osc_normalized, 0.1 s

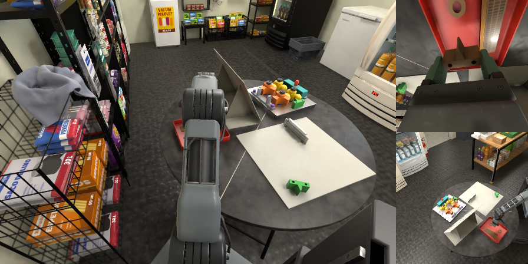R 363 -476 117, 0 1 -100, 84 -55 0, 69. Base. Head -54 43. Camera -12 99 673, 43 -60 -68, -81 -58 0

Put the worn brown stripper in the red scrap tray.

[0.006, -0.005, -0.034, 0.002, 0.001, -0.014, -0.27, 0.000, 0.000, 0.000, 0.000, 0.000]
